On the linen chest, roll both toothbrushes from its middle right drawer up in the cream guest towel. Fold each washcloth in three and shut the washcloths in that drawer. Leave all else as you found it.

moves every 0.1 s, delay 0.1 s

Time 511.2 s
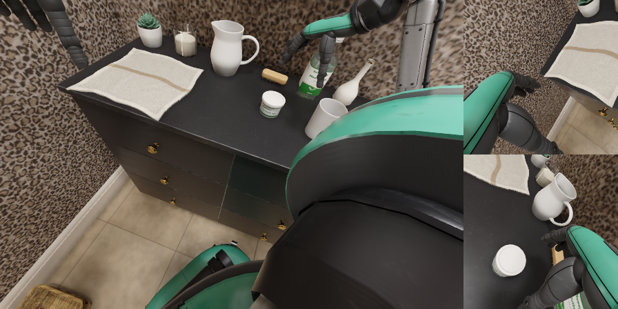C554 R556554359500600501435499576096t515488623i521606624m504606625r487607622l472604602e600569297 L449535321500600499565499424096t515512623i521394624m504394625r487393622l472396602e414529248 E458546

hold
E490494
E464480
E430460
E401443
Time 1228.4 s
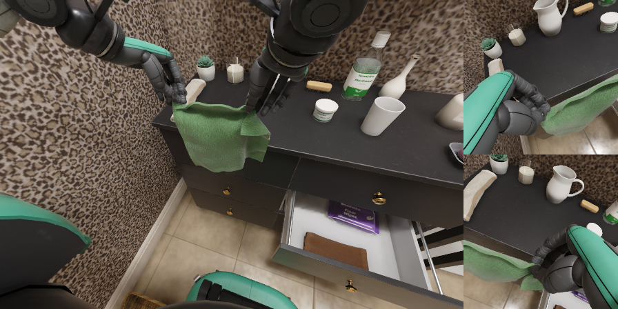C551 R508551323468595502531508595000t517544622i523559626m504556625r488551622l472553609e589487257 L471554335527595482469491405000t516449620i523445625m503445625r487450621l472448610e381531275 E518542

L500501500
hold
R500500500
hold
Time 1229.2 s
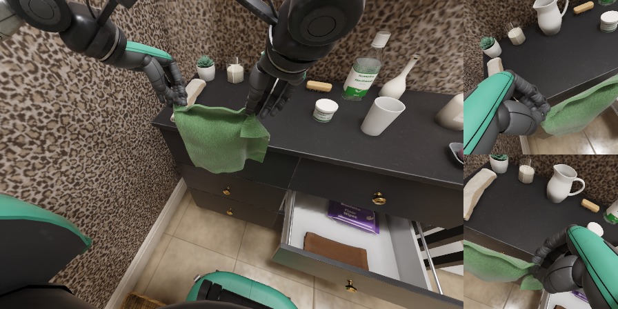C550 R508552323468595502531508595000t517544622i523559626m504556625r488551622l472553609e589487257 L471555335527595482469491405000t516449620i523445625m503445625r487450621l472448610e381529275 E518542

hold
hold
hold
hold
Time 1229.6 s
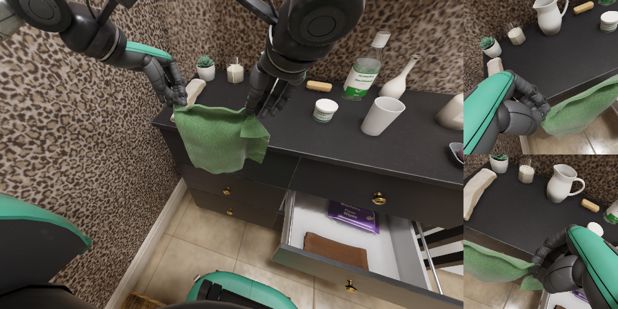C551 R508552323468595502531508595000t517544622i523559626m504556625r488551622l472553609e589487257 L471555335527595482469491405000t516449620i523445625m503445625r487450621l472448610e381529275 E518542

hold
hold
R502500503 L501500503
R503500507 L502500507
R504501513 L504500513501500500500
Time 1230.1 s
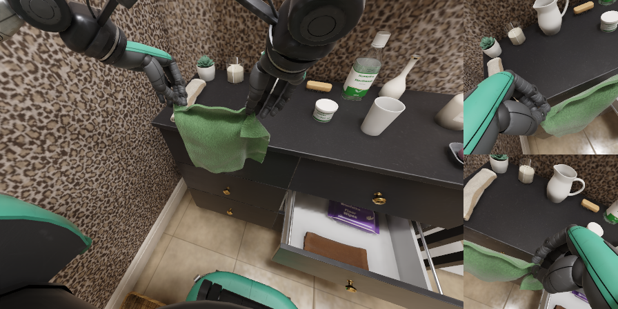C550 R508552324468595502531508595000t517544622i523559626m504556625r488551622l472553609e589487258 L471555336527595482469491405000t516449620i523445625m503445625r487450621l472448610e381530276 E518542

R505501517501500499500 L505501517
R507502520e497503505 L506502521501500500500
R508503522501500499500e497503505 L507503522502500500500
R509503523501500499500 L508503523
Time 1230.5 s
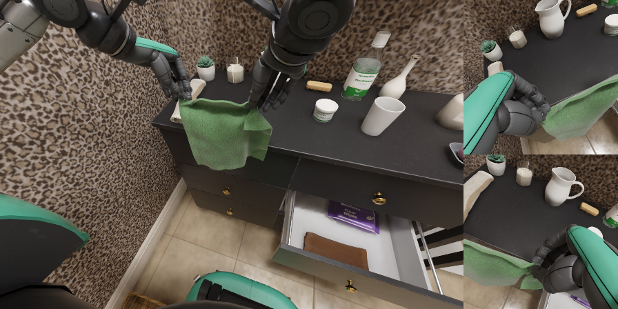C551 R510553330469595502531508595000t517544622i523559626m504556625r488551622l472553609e589489259 L473556342527595483469492405000t516449620i523445625m503445625r487450621l472448610e387543284 E518542

R509503523501500499500 L508503523502500501500
R509504523502500499500 L508503523
R508504523502500499500 L508504523502500500500
R508504523502500499500 L507504523502500500500
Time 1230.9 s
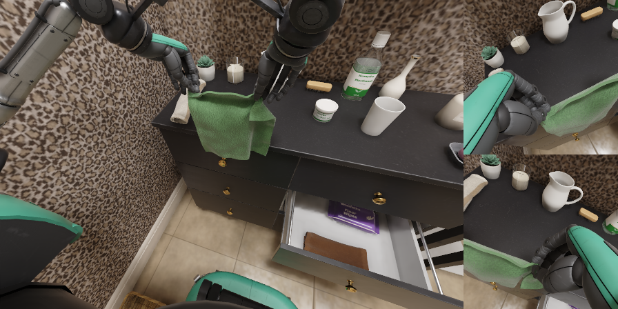C551 R513554340470595504531506595000t517544622i523559626m504556625r488551622l472553609e588492263 L476557352526595485469494405000t516449620i523445625m503445625r487450621l472448610e394549292 E518542

R508505523e495505507 L507505523
R509506523501500498500 L507506523502499501500
R508506523502500498500 L507506523503499501500
R508507522 L507507523503500500500
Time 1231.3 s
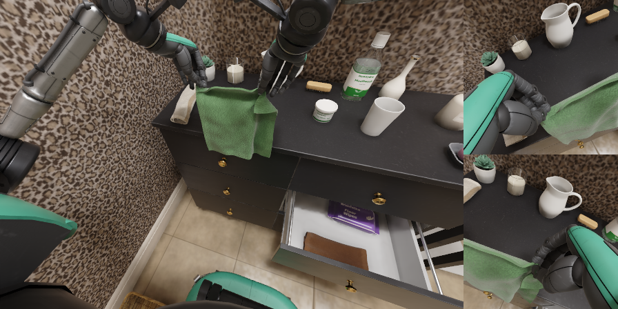C550 R516557350472596505530504595000t517544622i523559626m504556625r488551622l472553609e586495266 L480560362526596487469496405000t516449620i523445625m503445625r487450621l472448610e401553298 E518542

R508508522502501499500 L507507523
R508509522 L507509522502500500500
R508510521502500498500 L506509521
R508511520 L506511521502500500500
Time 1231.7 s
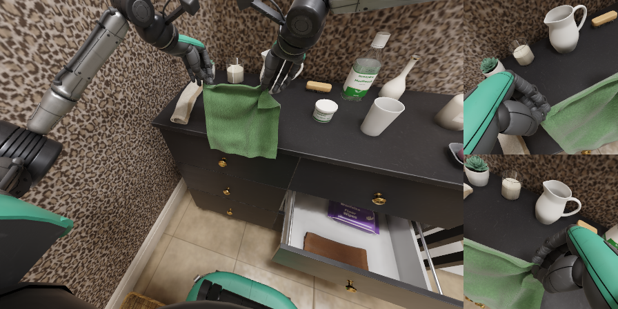C550 R519560360473596507531502595000t517544622i523559626m504556625r488551622l472553609e583500270 L483563372526596490469498405000t516449620i523445625m503445625r487450621l472448610e407555302 E518542

R508512520e492509508 L506512521502499500500
R508513520501501499500 L506513520502499500500
R507513520502501498500 L506513520502500500500
R507513520 L505513520502500501500
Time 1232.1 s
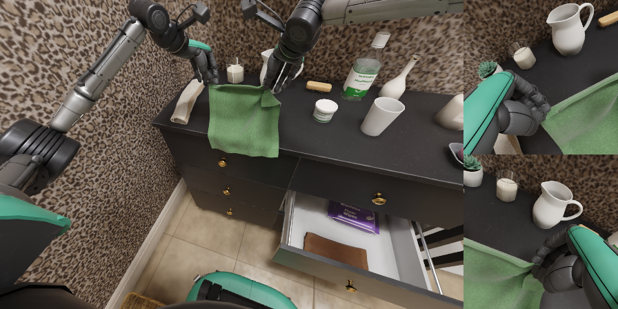C550 R522565369475596508531500595000t517544622i523559626m504556625r488551622l472553609e580504274 L486568380526596492469500405000t516449620i523445625m503445625r487450621l472448610e412557305 E518542

R507513520501500499500 L505513520
R508513520501500499500 L506513520502499500500
R508514519 L505514521
R508514519501500499500 L505515520
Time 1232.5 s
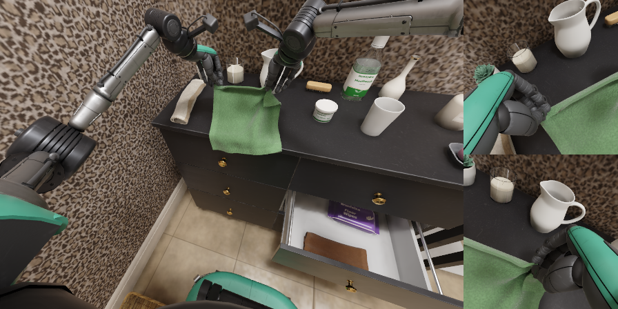C550 R525571377476597509531499595000t517544622i523559626m504556625r488551622l472553609e576511278 L489574389525597493469501405000t516449620i523445625m503445625r487450621l472448610e418558308 E518542

R507514519501500499500m501492496 L505514519501500501500
R507512517501500498500 L504512518
R506511514 L503511515
R505508511 L502509511502500500500
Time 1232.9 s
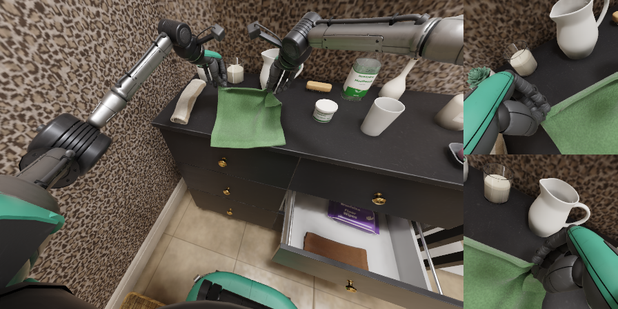C550 R528577385477597509530498595000t517544622i523559626m504556625r488551622l472553609e571519281 L491580397524597494468502405000t516449620i523445625m503445625r487450621l472448610e425559310 E518542

R504506508501501500500 L501506508
hold
hold
L498499500
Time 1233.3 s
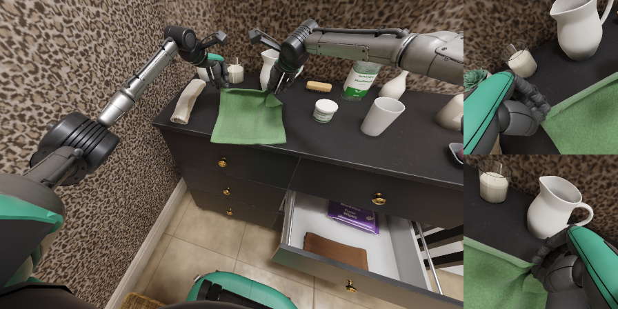C550 R529580388477597510531497595000t517544622i523559626m504556625r488551622l472553609e569523283 L493583400524597495468503405000t516449620i523445625m503445625r487450621l472448610e428559311 E518542

L498499500500499500500
hold
hold
R502501501501500499500 L499501502
R502503502 L500503504
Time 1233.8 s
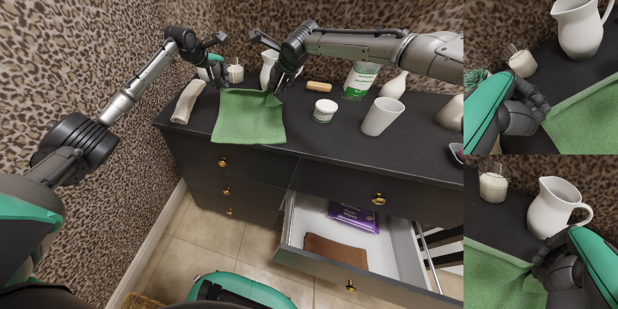C550 R529580389478597510531497595000t517544622i523559626m504556625r488551622l472553609e569522283 L493583400524597495468503405000t516449620i523445625m503445625r487450621l472448610e428559311 E518542

R503506504501500499500 L501506507
R503508505502500499500 L501509509501500500500
R503511505503500498500 L502512511
R503513505503500498500e499514502 L502513512501499501500
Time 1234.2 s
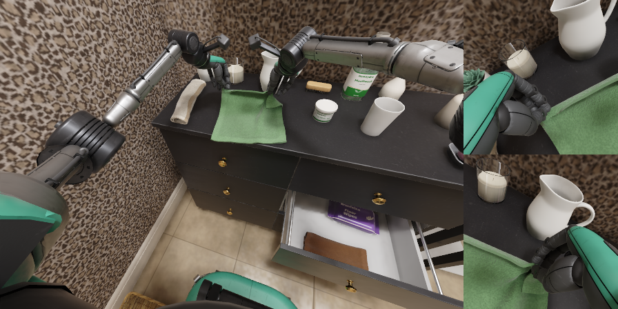C550 R529583391479597513530494595000t517544622i523559626m504556625r488551622l472553609e567525283 L494586403524597496468504405000t516449620i523445625m503445625r487450621l472448610e430559312 E518542

R504514505502500498500e500518501 L502514512502499501500
R505515505502500498500e499518501 L502515511
R504514505503500498500e499516500 L502515511
R503514505504500498500e499515500 L501514511502500501500
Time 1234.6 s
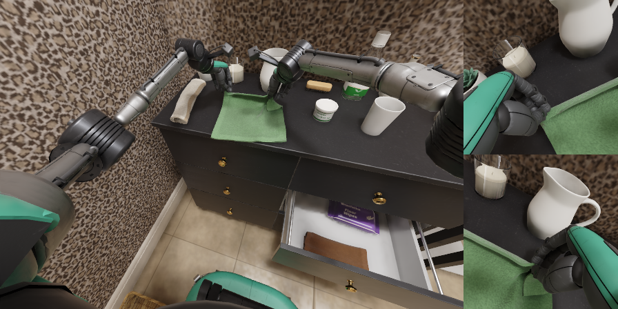C551 R530589393482597516529490595000t517545622i523559626m504556625r488551622l472553609e566531284 L495592408523597497468505405000t516449620i523445625m503446625r487450621l472448610e435559313 E518542

R503513503503500498500e498513500 L500514509
R503512502502500498500e498511500 L499513508502499501500
R503508502502501498500e499508500 L499509507
R502507501e499508500 L498508505
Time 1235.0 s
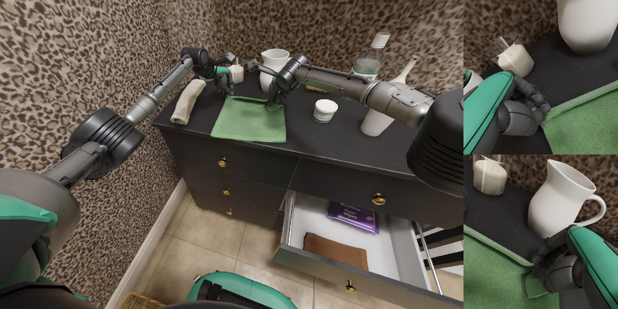C550 R531595395484597519529486595000t518545622i523559626m504556625r488551622l472553609e565536284 L496598412522598499468506405000t516449620i523445625m503446625r487450621l472448610e440559314 E518542

R503503501
hold
hold
hold
R502500501501500499500 L498500502501500500500i497516493
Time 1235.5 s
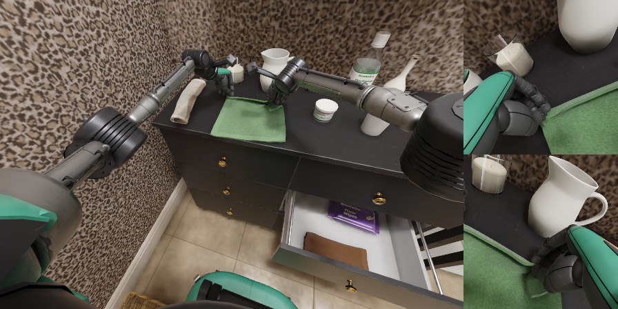C550 R531596395484597520529485594000t518545622i523559626m504556625r488551622l472553609e565538284 L497599413522598500468507405000t516449620i523445625m503446625r487450621l472448610e441559314 E518542

R503499502502500499500t500515493i497486495m500494497r500502500l500502500 L498500503502500500500t501490495i497512495m501505498r500498501l500498500
R503498502503500499500t498500499i497495498m500501499r500507500l500506500e503504500 L498499504503500499500t500506501i499502498m501498499r500492501l500492500
R503497503t498491502i498500500m500503500r500507500l500506500e502505499 L498498504t499514504i500499500m501497501l501494500
R503497503502500499500t498484503i498505500m500508500r500508499l500509500e501504499 L498497504502499499500t499521504i500493500m500490501r501493499l500491500
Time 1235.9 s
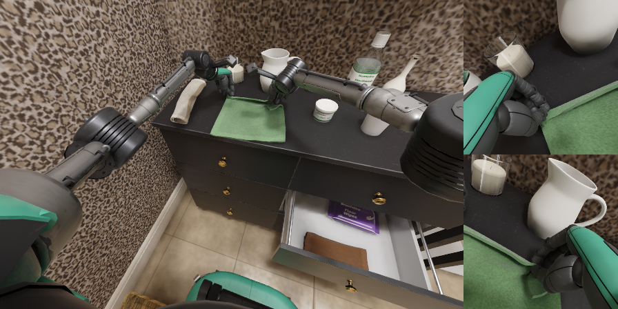C550 R532595396485596523529482594000t517544622i523559626m504557625r488553622l472555609e565539284 L497599414523597502468509406000t516450620i521443626m504446625r487447622l472446610e442559314 E518542

R500496503502500499500t499488503i499503500m500504501r500505500l500505500e500503499 L501495503503500499500t500513503i500497500m500495501r500496500l500495500
R500492502503500500500t499490501i500507500m500507500r500508500l500508500e503501499 L501492503503500499500t500511501i500493500m500493500r500492500l500491500
R500491501502500500500t500499500i500501500m500501500r500504501l500504500e504500499 L500491501502500499500t500502500i500498500m500499500r500496500l500497500
R502489499t500498500i500503500m500503500r500505500l500505500 L500489499t500504500i500495500m500496500r500495500l500495500
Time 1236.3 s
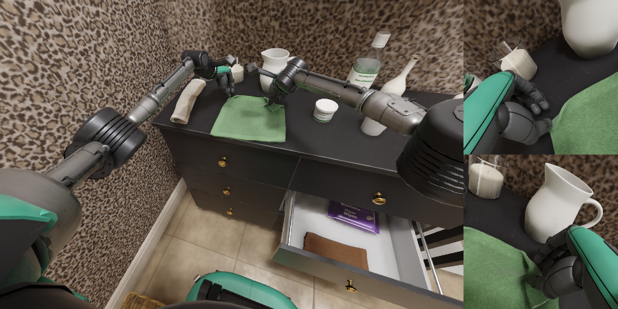C550 R532594397486596526529479594018t515529625i521563626m504563626r488562621l473564609e566541284 L497598415523597505468513406015t515468624i521439625m504438625r487439622l472436610e441559314 E518542

R502490497i500501500m500501500r500502500 L499490497t500502500i500498500m500498500r500498500l500498500
R504485495501500500500t500498500i500502500m500502500r500502500 L498485495t500503500i500497500m500497500r500497500l500497500
R505482492l500501500 L498482493i500498500m500498500r500498500
R506480491i500501500m500501500r500501500l500501500 L497480492t500502500
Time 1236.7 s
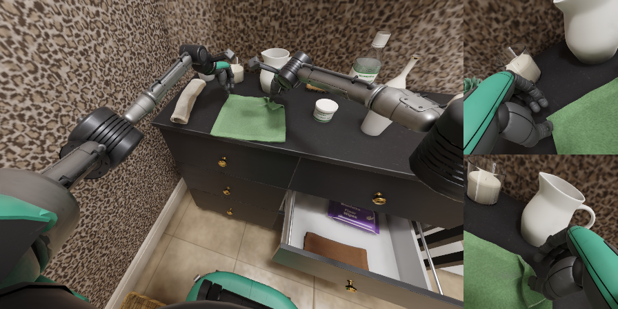C551 R533589396486595527529478593023t515528625i521566626m504566625r488566622l473568609e570538283 L497593414524597506468514406022t515472624i521435625m504434625r487434622l472432610e439559314 E518542

R505481492t500499500i500501500m500501500r500501500l500501500 L498480492m500499500r500499500l500499500
R505484494r500501500l500501500 L498484494
R503489496 L499489496
R501495498 L500494498
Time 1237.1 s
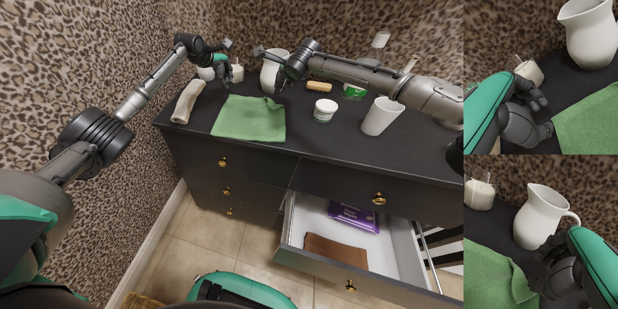C550 R536581394487595528529477593025t515527625i521567626m504567625r488567622l473569609e576534282 L496585412524597506468514406025t515473624i521433625m504433625r487432622l472431610e435558313 E518542

hold
hold
hold
R500499499
hold
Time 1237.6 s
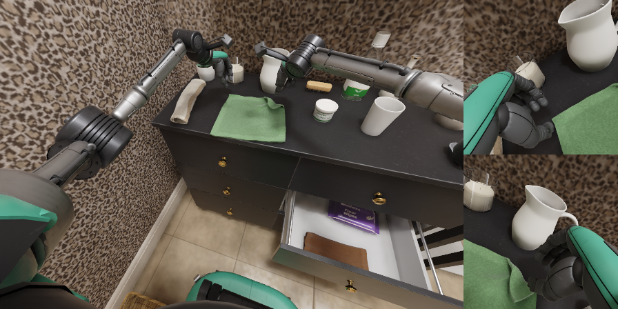C551 R536580393487595527529477593025t515527625i521567626m504567625r488568622l473569609e577534281 L496584411524597506468513406025t515473624i521433625m504433625r487432622l472431610e435558313 E518542

Rt500498500i500502500m500502500r500502500l500502500
R497500497498500500500
R494501494497500501500
R489502490496500501500t500495500i500505500m500505500r500505500l500505500
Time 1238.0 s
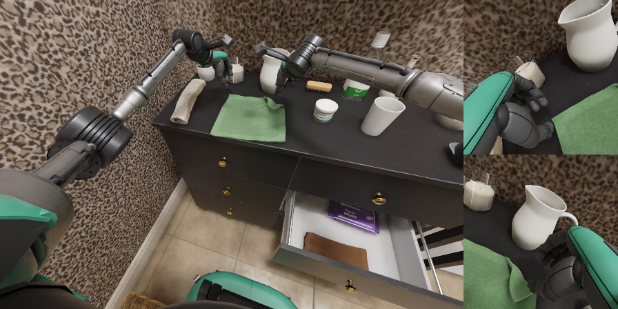C551 R536580392487595527528478593028t515525625i521568626m504569625r488569622l473571609e577534281 L496584411524597506468513406025t515473624i521433625m504433625r487432622l472431610e435558313 E518542

R487504487495501501500t500499500i500501500m500501500r500501500l500502500
R484506484493501502500t500494500i500506500m500506500r500506500l500506500e497496501
R484508483492501502500t500499500i500501500m500501500r500501500l500501500
R484510483492500502500t500493500i500506500m500506500r500506500l500506500
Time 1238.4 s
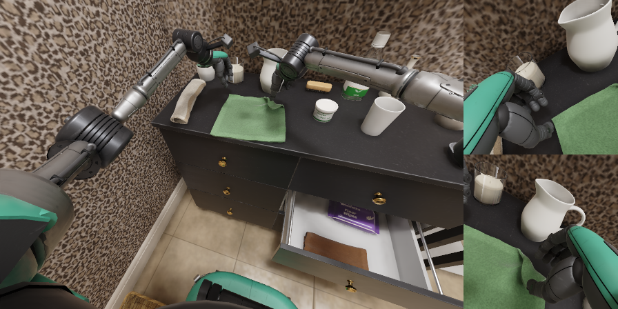C550 R531582387485597520530485594035t515522625i521572626m504572625r488572622l473575609e577533281 L496584411524597506468513406025t515473624i521433625m504433625r487432622l472431610e435558313 E518542

R484512483491500502500t500499500i500501500m500501500r500501500l500501500
R486513485491501502500t500494500i500506500m500506500r500506500l500506500
R487514486492501502500t500499500i500501500m500501500r500501500l500501500
R488516485494501502500t500494500i500506500m500506500r500506500l500506500
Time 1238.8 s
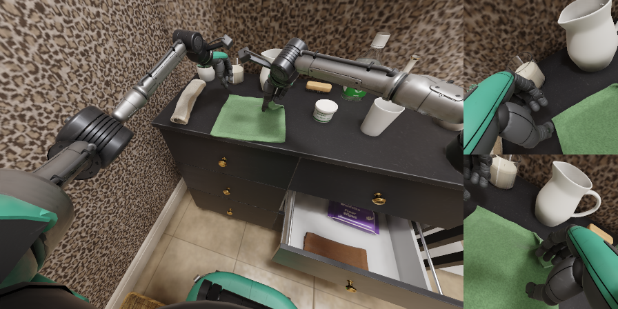C550 R524587380482598508531498595044t515518625i521576626m504576626r487577622l473579609e575534282 L496584411524597506468513406026t515473624i521433625m504433625r487432622l472431610e435558313 E518542

R488518485496500501500t501499500i500501500m500501500r500501500l500501500
R492517489t501494500i500506500m500506500r500506500l500505500
R496515495498500500500t500490500i500510500m500510500r500510500l500506499
R501511501t500484500i500515500m500515500r500515500l500511498
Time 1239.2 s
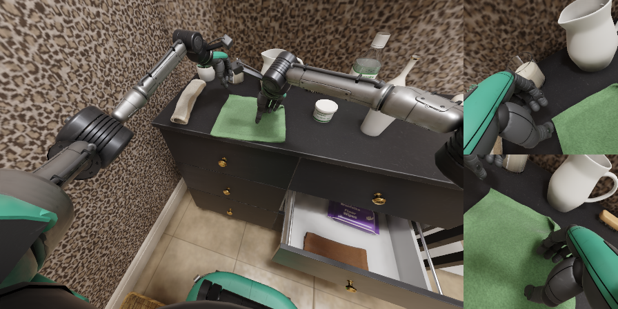C550 R520594374481598502531504595052t515513625i521581626m504581626r487581622l473584610e575537282 L496584411524597506468513406026t515473624i521433625m504433625r487432622l472431610e435558313 E518542

R504506504t500499500i500500499m500501500r500500499l500501500
R505502505t500498499i500501499m500501499r500501500l500502500
R505500505t500495499i500506499m500505499r500505500l500505498
R506500507501500500500i500509500m500508500r500509500
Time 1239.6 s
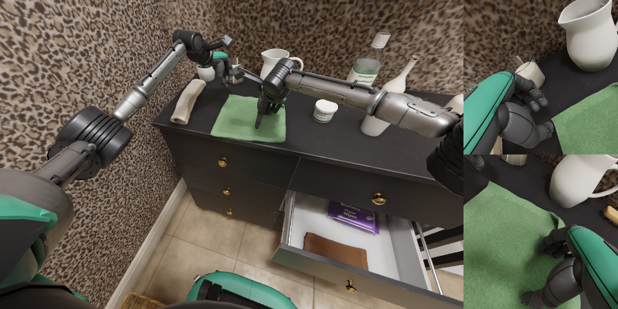C550 R521597375481598501531505595068t515505625i521588625m504589625r487589622l472590609e574539282 L496584411524597506468513406026t515473624i521433625m504433625r487432622l472431610e435558313 E518542

R508500509t500498500i500501500m500502500r500501500l500502499
R511500511501500500500t500497500i500502500m500503500r500503500l500503499e496499502
R513500513501500500500m500503500e495498502
R514499514t500496500i500504500m500506500r500504500l500503499
